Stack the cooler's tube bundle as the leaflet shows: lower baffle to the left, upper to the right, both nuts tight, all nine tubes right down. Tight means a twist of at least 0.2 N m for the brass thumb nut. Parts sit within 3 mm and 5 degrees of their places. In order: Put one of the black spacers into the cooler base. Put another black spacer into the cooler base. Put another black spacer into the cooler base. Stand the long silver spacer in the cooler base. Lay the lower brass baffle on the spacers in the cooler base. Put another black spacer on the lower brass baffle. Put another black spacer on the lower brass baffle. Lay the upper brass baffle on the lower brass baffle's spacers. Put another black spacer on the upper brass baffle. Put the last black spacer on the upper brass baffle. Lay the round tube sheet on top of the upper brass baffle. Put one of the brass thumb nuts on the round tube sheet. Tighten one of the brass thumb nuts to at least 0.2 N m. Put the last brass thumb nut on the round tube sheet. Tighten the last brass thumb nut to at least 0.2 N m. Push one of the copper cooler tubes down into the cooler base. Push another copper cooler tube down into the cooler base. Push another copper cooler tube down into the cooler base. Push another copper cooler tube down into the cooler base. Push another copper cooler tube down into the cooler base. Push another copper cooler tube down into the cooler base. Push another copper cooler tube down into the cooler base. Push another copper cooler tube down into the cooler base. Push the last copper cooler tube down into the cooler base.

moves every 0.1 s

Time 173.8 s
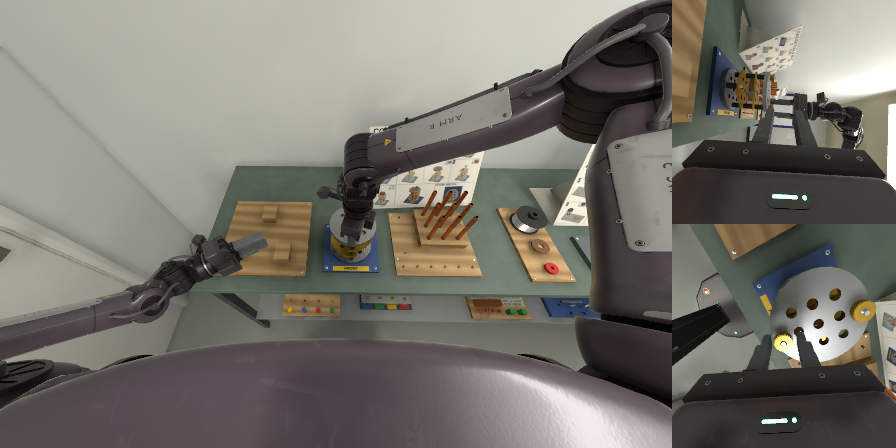C557 R512641326501600500524500597036e567527300 L453630320588500547500400500028e370568241 E500556

R501500499500449501500e500503501
R501499499500449501500e500503501
R501499499500449500500e499502501
R501499499500452500500e498502501
R501499499500470500500
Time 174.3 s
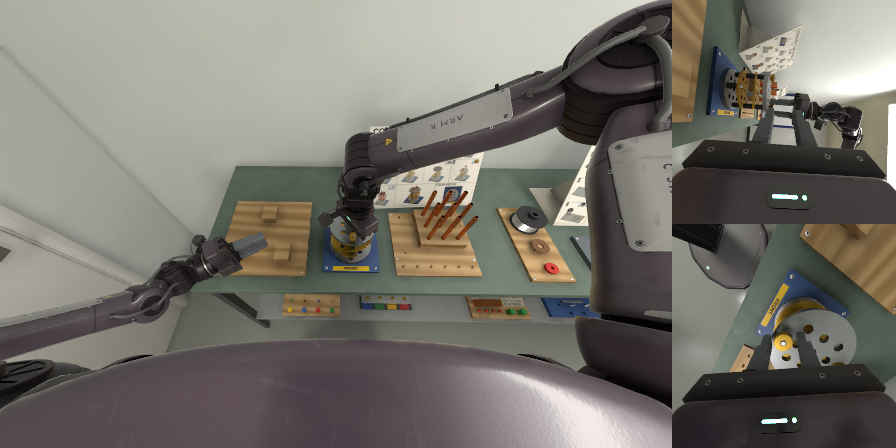C557 R512641326500600500438500578036e568527301 L453630320588500547500400500028e370568241 E500556

hold
hold
R501500499500500500479
hold
hold
hold
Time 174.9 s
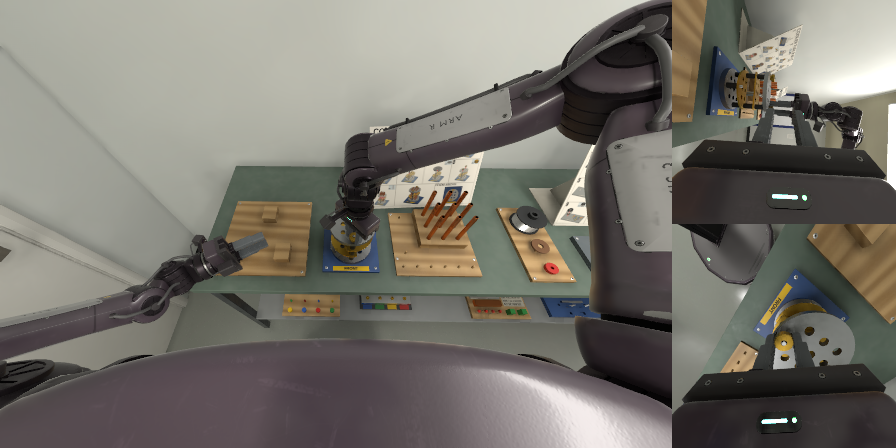C557 R512641326501600500435500576025e568527301 L453630320588500547500400500028e370568241 E500556

hold
hold
R500499499500504500500
R500499499500522500500
R500499499500541501500
R500499499501550500500
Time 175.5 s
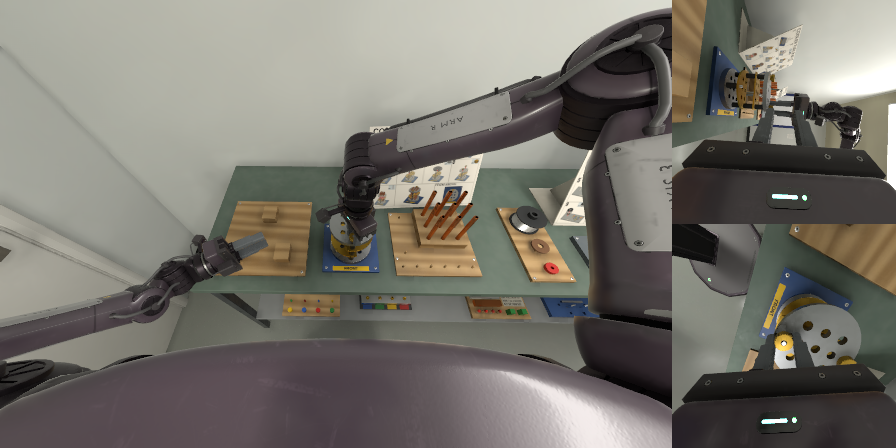C557 R512641326500600500463500593024e570530301 L453630320588500547500400500028e370568241 E500556

R500499499501552500500
R500499499500552501500
R500499500500552501500
R500499500500551500500e503513502
R500499500500551500500
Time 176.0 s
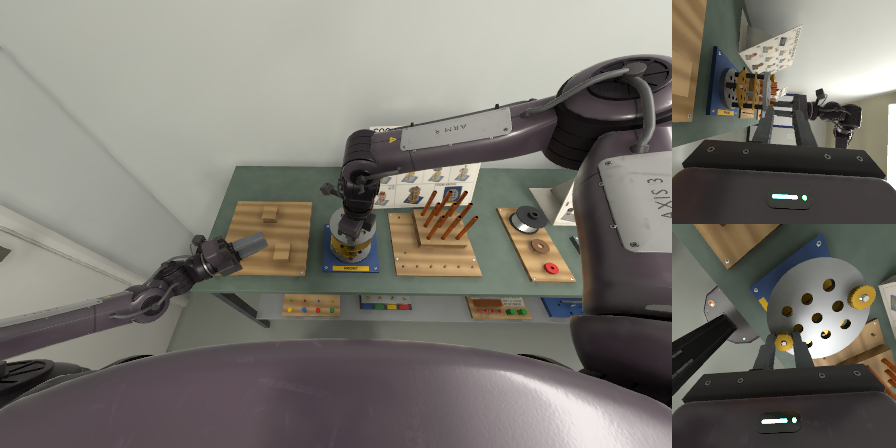C557 R512641326500600499556500583024e574538302 L453630320588500547500400500028e370568241 E500556

R500499500501552500500
R500499500501552500500
R500499500501552500500
R501499500500552500500e502507500
R501499500500552500500e499497500
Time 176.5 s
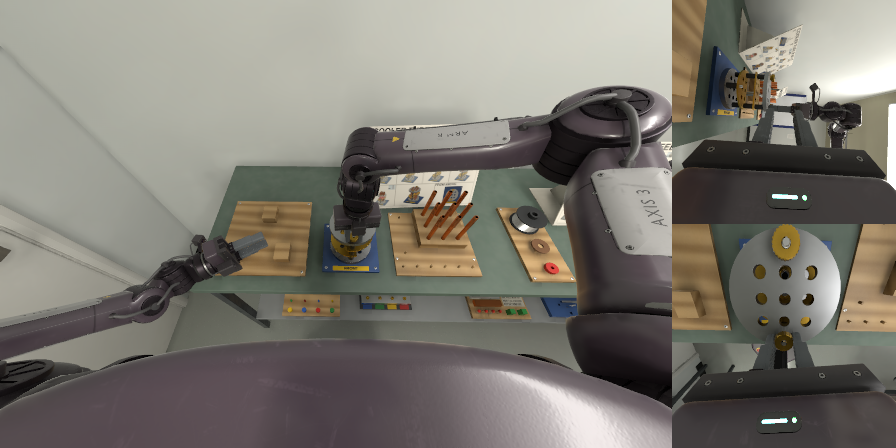C557 R512641326500600499600500508024e576544302 L453630320588500547500400500028e370568241 E500556

R501499500501551500500
R501499500500551499500e497500501
R501499500500551500500e496501501
R501499500500551500500e496500501
R501499500500552499500e496500501
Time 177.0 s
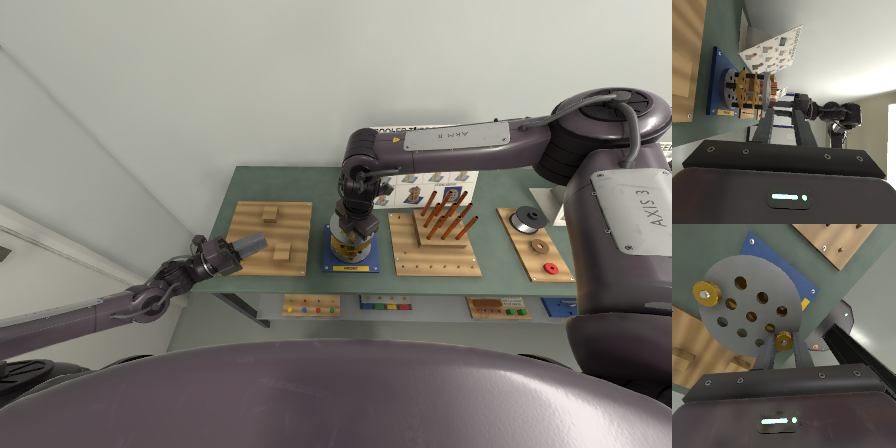C557 R512642326500600500555500416024e577545303 L453631320588500547500400500028e370568242 E500556

R501499500500552499500e497501501
R501499500500551500500e499498500
R501499500500551500500
R501499500500551500500e499499500
R501499499500551500500
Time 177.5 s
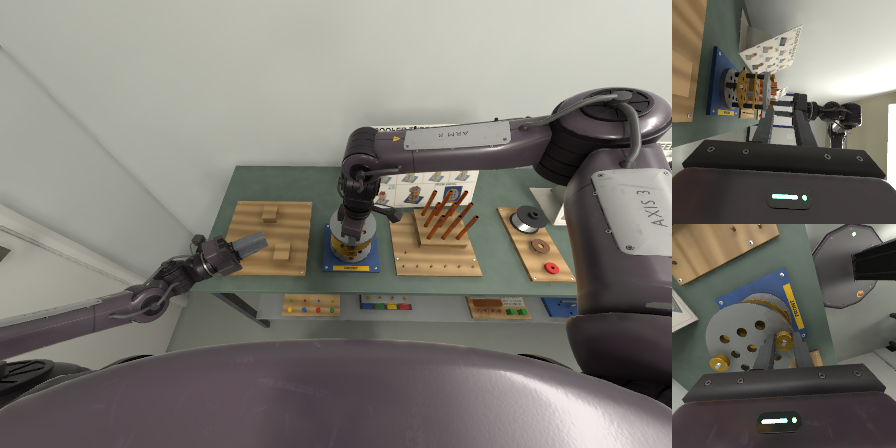C557 R512641326500600500460500408024e577544303 L453630320588500547500400500028e370568241 E500556

R501499499500551500500e497501501
R501499499500551500500e496498501
R501499499500547500511
R501499499500529500500
R501499499500510500500
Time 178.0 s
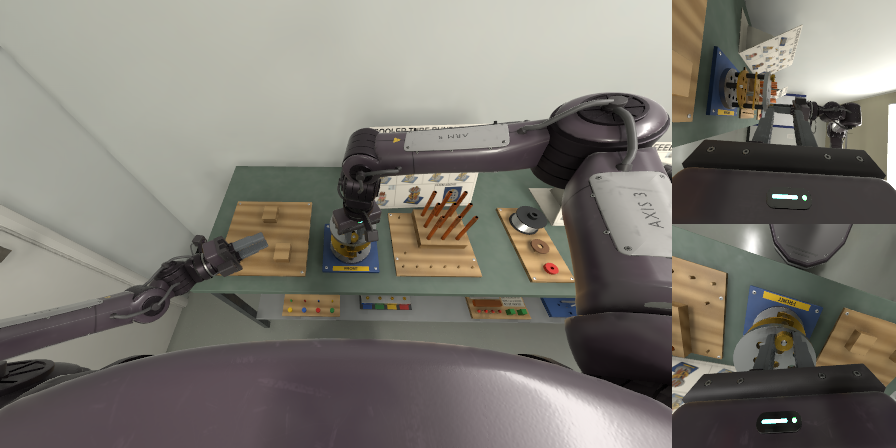C557 R512642326500600500405500468024e577546302 L453631320588500547500400500028e370568241 E500556

hold
hold
hold
R501500499500478500500e494494501
R501500499500455500500
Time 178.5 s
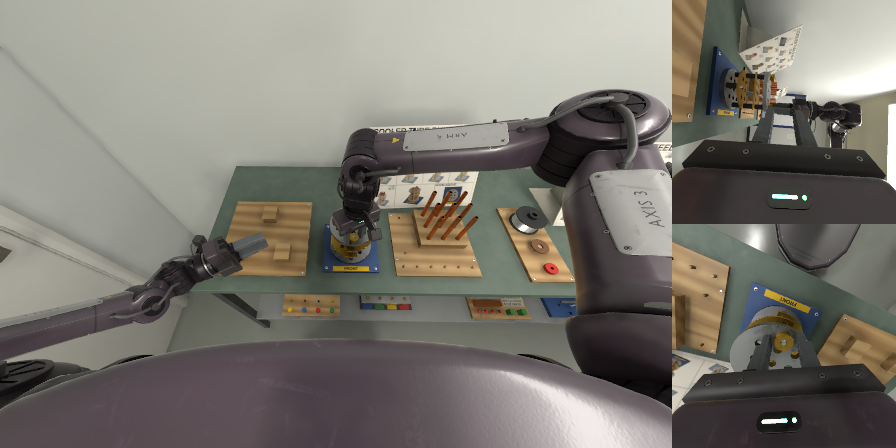C557 R512642326500600500414500448035e577545302 L453631320588500547500400500028e370568241 E500556

R501499499500448500500e493486500
R501499498500448500500
R501499499500447500500
R501499498500447500500e494486499
R502499499500448501500
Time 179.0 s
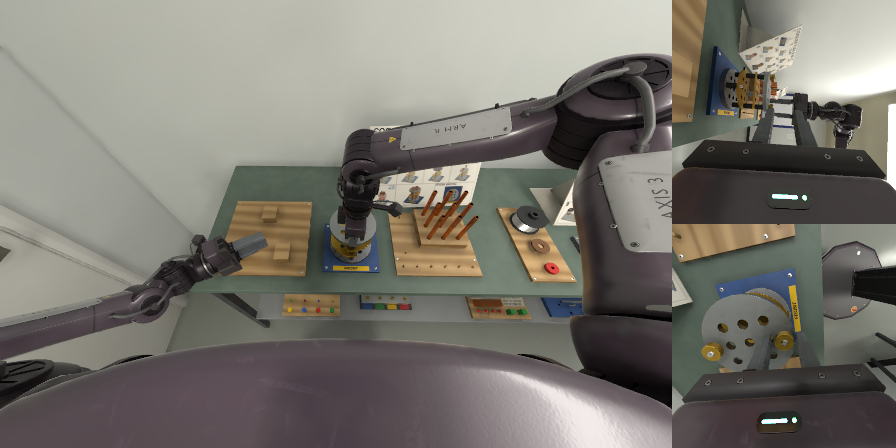C557 R512641326500600500498500400035e574537302 L453630320588500547500400500028e370568241 E500556

R502499499500448501500
R501500499501448500500e490486499
R501500499501448500500
R501499499500447500500
R501499498500448500500
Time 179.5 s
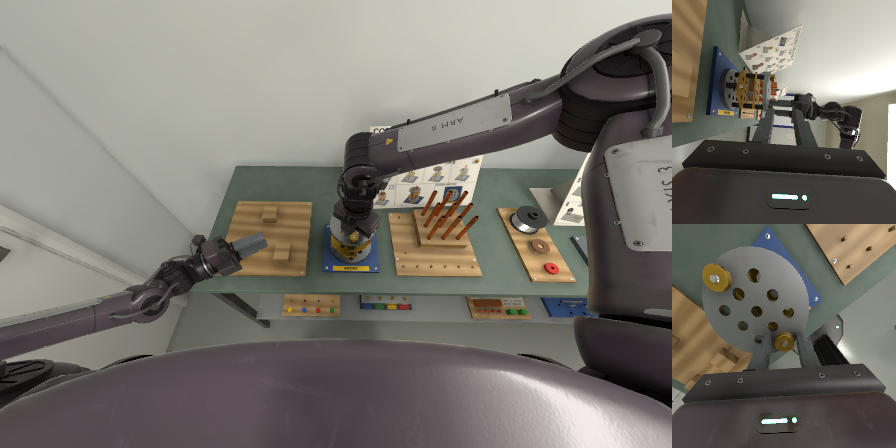C557 R512641326500600500583500445035e570530301 L453630320588500547500400500028e370568241 E500556

R501499499500448501500e494493499
R501499499500447501500e495496499
R501500499500447500500e497499500
R501500498500448500500e499502501
R501499499500448500500e499501501
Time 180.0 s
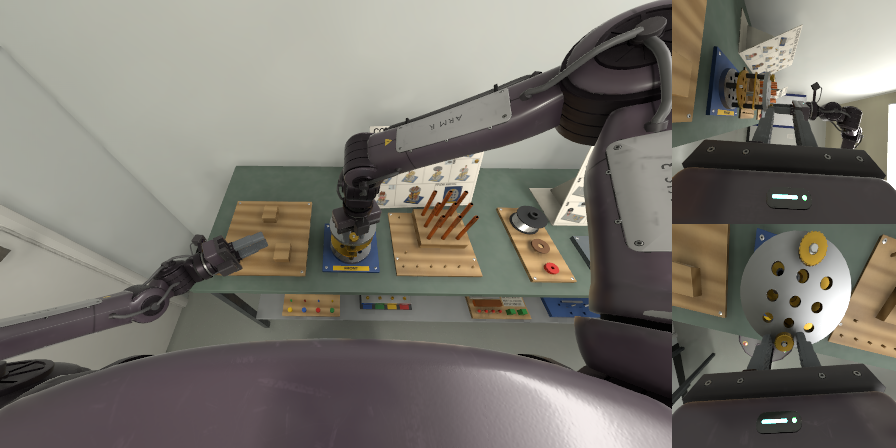C557 R512641326500600500591500541035e568527301 L453630320588500547500400500028e370568241 E500556

R501499499500448500500e500502501
R501500499500448501500e499500500
R501500499500448501500e501500500
R501499499501447500500e500503501
R501499499500447500500
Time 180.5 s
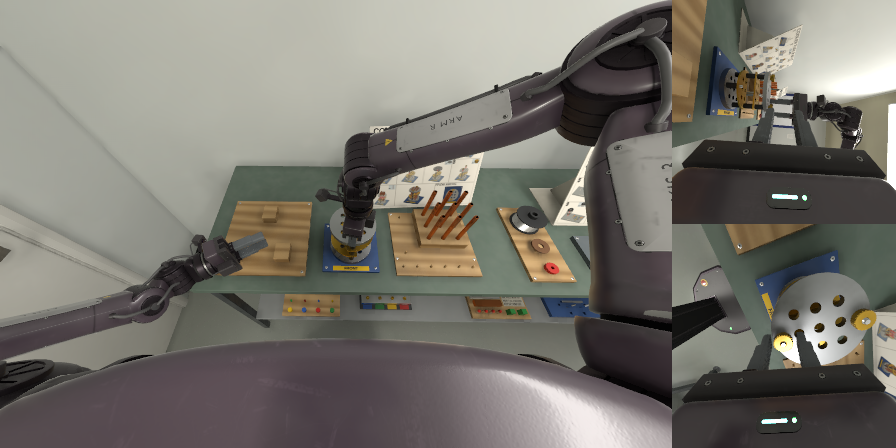C557 R512641326500600500514500599035e568528301 L453630320588500547500400500028e370568241 E500556

R501500498500448500500e498499500
R501499499500448501500e499502501
R502499499500448500500e500502501
R501499500500451500500
R501500499500470500500
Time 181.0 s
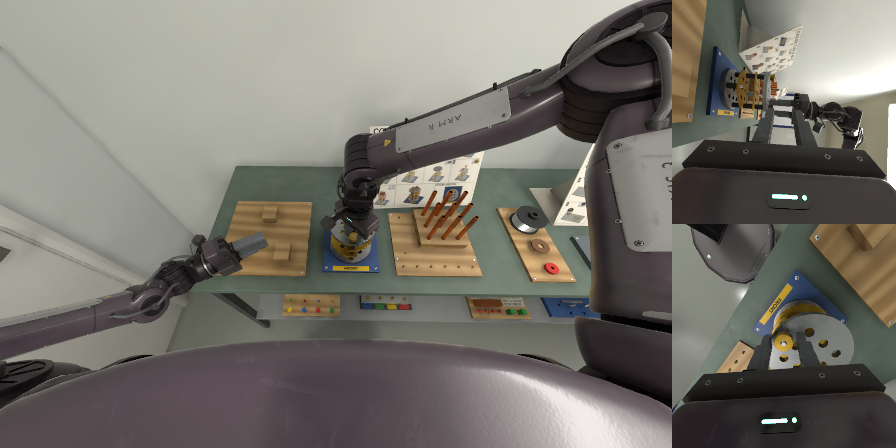C557 R512641326500600500429500570035e567527300 L453630320588500547500400500028e370568241 E500556

R501499499500490500500
hold
R501499499500500501480
hold
hold
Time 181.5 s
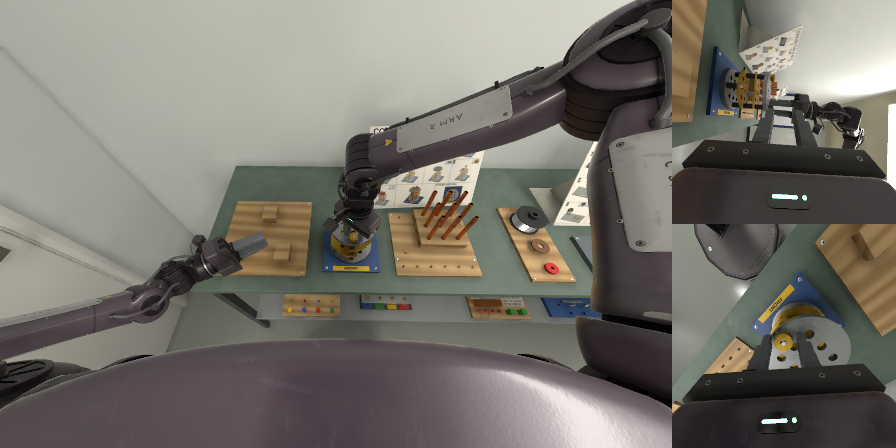C557 R512641326500600500426500567033e567526300 L453630320588500547500400500028e370568241 E500556

hold
hold
hold
R500500499500504500500
R500500499500522500500
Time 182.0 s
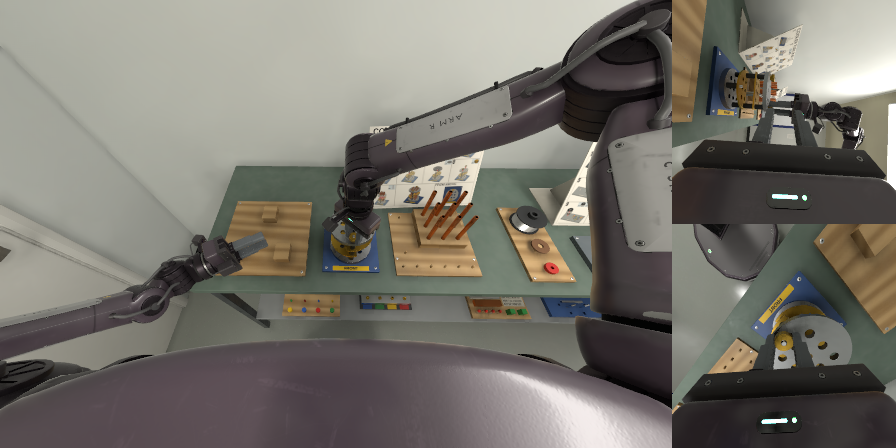C557 R512641326500600500431500572024e567526300 L453630320588500547500400500028e370568241 E500556

R500500499500542500500
R500500499500551500500
R500500499500553500500
R500500499500553500500
R500500499500553500500
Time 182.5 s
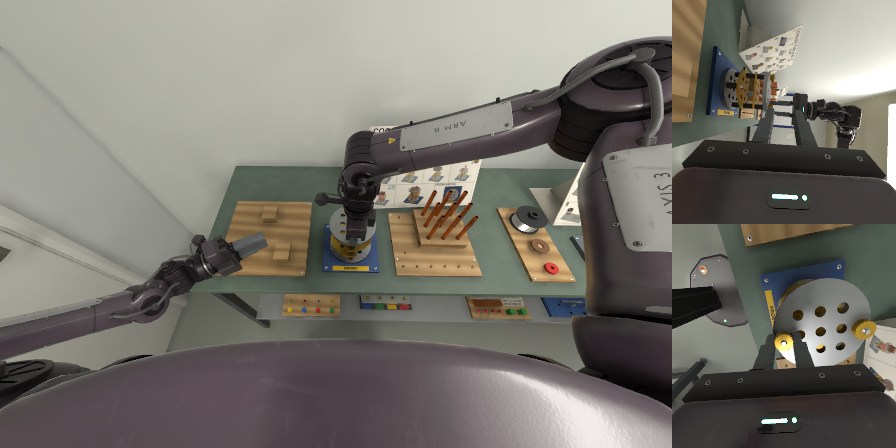C557 R512641326500600500520500598024e572534302 L453630320588500547500400500028e370568241 E500556

R500500500500553500500
R500500500500554500500
R500500500500554500500
R500500500500553500500e504511501
R500500500500553500500
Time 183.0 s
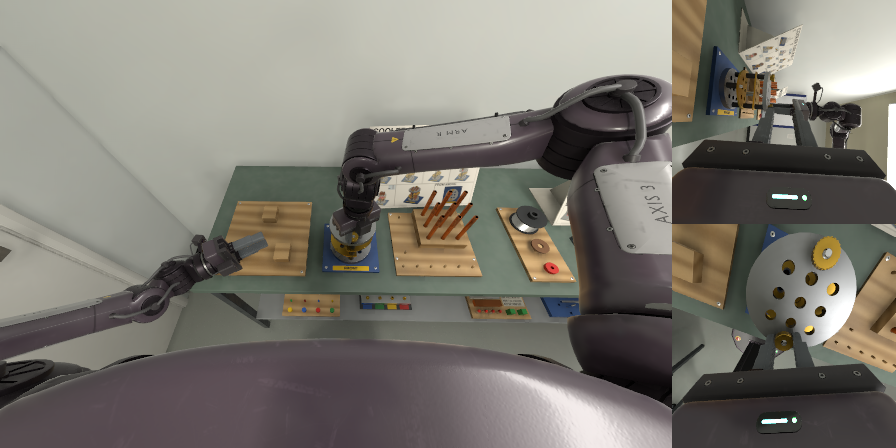C557 R512641326500600500593500535024e575542303 L453630320588500547500400500028e370568242 E500556

R500500500500553500500e501511501
R501500500500553500500e500503500
R501500500500553500500
R501500500500553500500e497501501
R501500500500553499500e498498501
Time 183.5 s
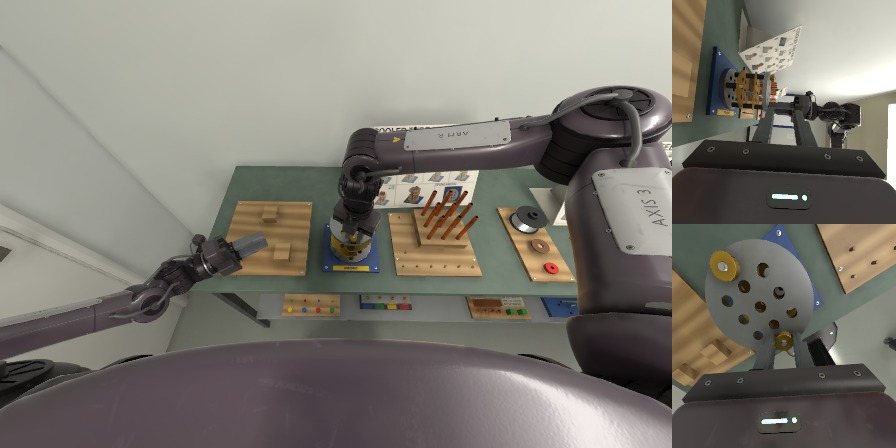C557 R512642326500600500580500440024e577545303 L453630320588500547500400500028e370569242 E500556

R501500500500553499500e497499501
R501500500500554499500e497502501
R501500500500553500500e497503501
R501500500500553500500e499499500
R501500500500553500500e499499500
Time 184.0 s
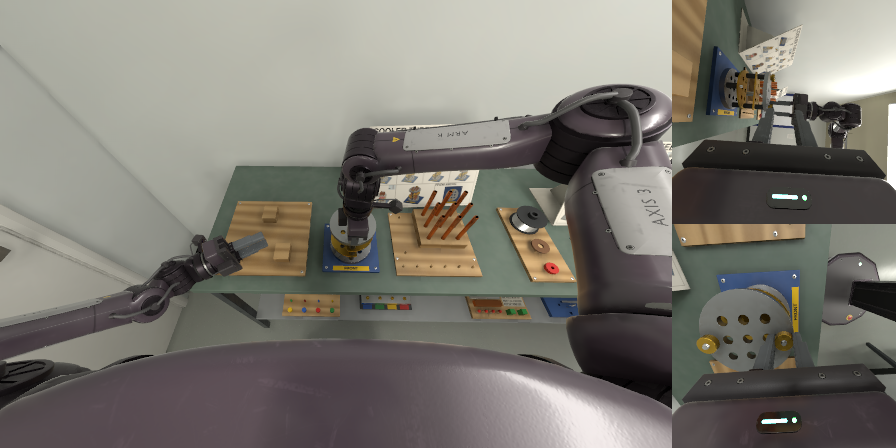C557 R512641326500600500491500400024e576543303 L453630320588500547500400500028e370568242 E500556

R501500500500552500500e497500501
R501500500500552500500e499502501
R501500499500553500500e499499500
R501500499500553500500e499500500
R501500499500548500511
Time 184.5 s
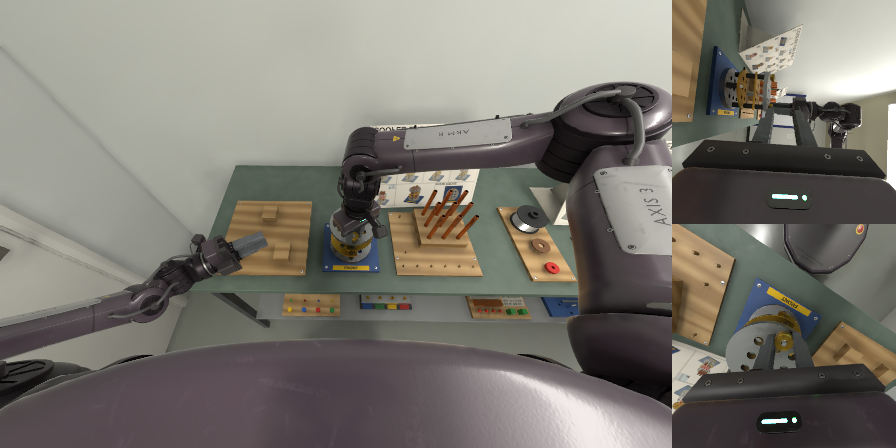C557 R512641326500600500411500454024e577543302 L453630320588500547500400500028e370568241 E500556

R501500499500530500500
hold
hold
R501500499500500500500
hold
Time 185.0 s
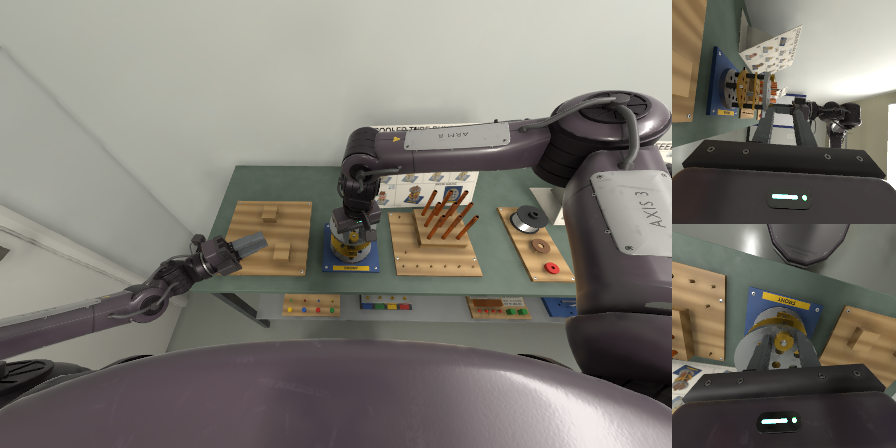C557 R512641326500600500405500470035e577545302 L453630320588500547500400500028e370568241 E500556

hold
hold
R501499499500478500500
R501499499500456500500
R501499499500449500500e495486500
R501499498500448500500
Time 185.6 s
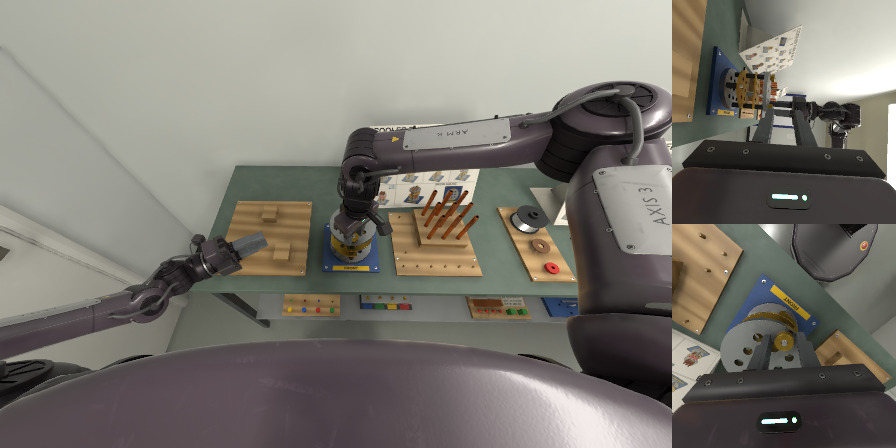C557 R512641326500600500433500426035e576542302 L453630320588500547500400500028e370568241 E500556

R501499498500448500500
R501500499500448500500e493487500
R501500499500448501500
R501499499500448501500
R502499499500449500500e490487499
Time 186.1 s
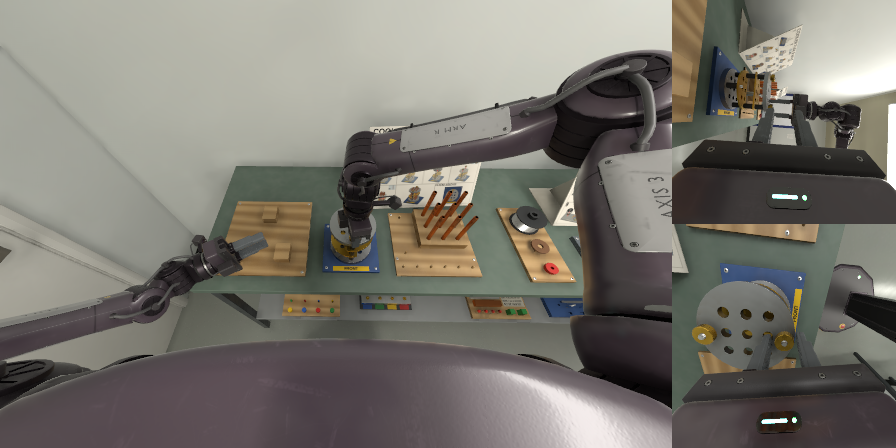C557 R512642326500600500526500403035e573536302 L453631320588500547500400500028e370568241 E500556

R501499499501449500500
R501499499501448500500e489485498
R501499499500448500500
R501499498500448500500
R501500499500448501500e496496499
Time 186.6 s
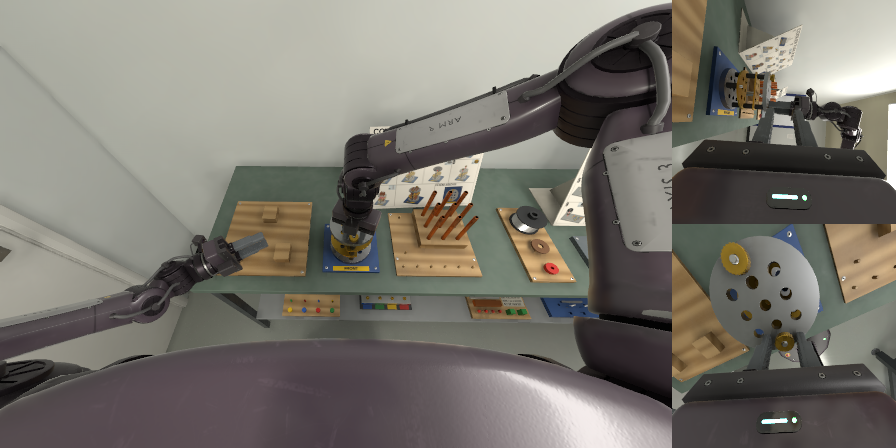C557 R512642326500600500595500469035e568528301 L453631320588500547500400500028e370568241 E500556

R501499499500449501500e501504501
R502499499500449500500e500503501
R502500499500448500500e498502501
R501500499500448500500e499503501
R500499499500449501500e500500500
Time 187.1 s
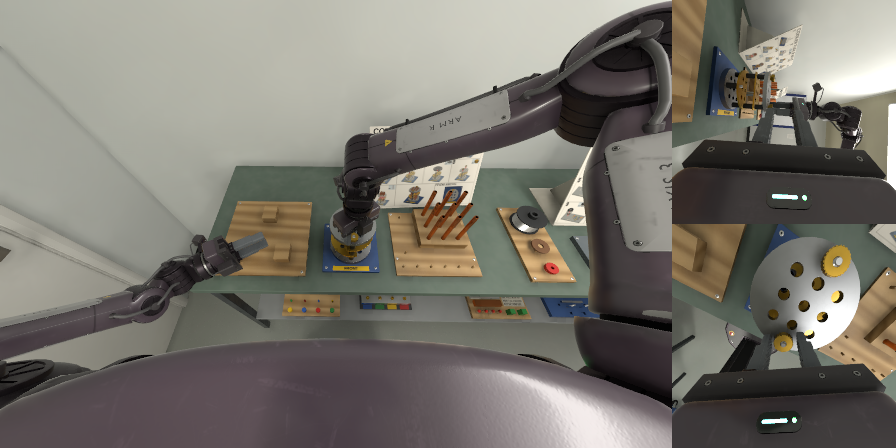C557 R512642326500600500578500563035e568528301 L453630320588500547500400500028e370568241 E500556

R501499499500449501500e499503501
R501499498500448500500
R501500498500448500500e497501501
R501499499501448500500e499502501
R501499499500448501500e500501500
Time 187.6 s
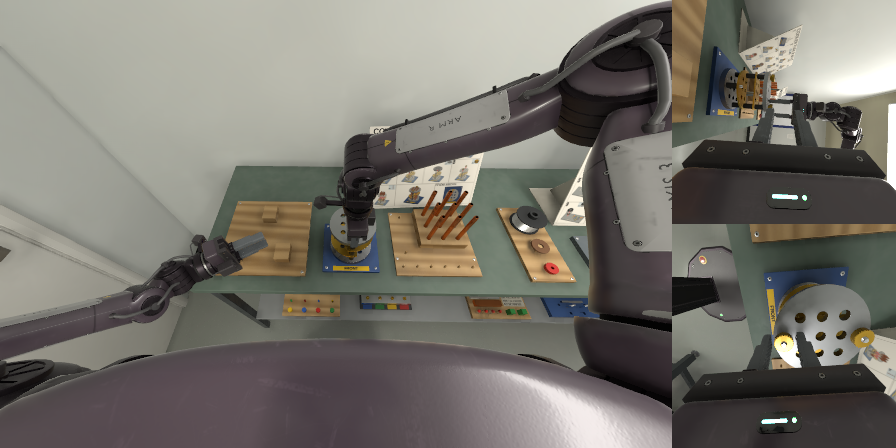C557 R512642326500600500500500600035e568528301 L453630320588500547500400500028e370568241 E500556

R501499499500448501500e499503501
R501500499500449500500e498501501
R501500499500449500500
R501499499500452500500
R501499499500470500500
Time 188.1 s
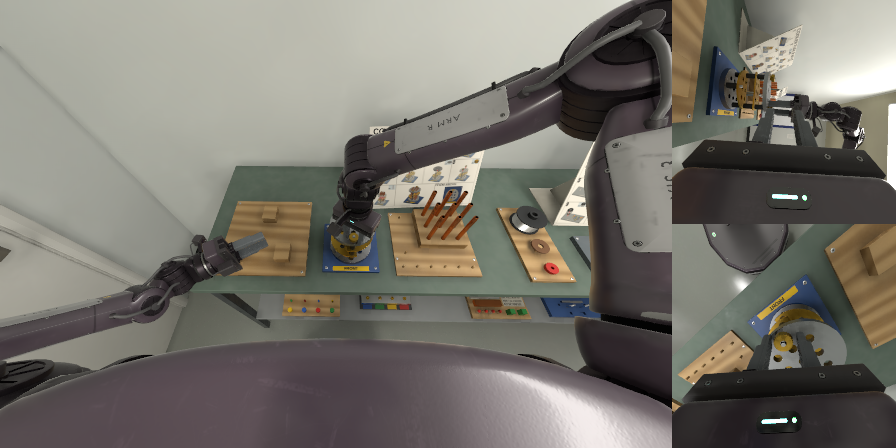C557 R512642326500600500412500548035e566525300 L453630320588500547500400500028e370568241 E500556

R501499499500490500500
hold
R502499499500500501480
hold
hold
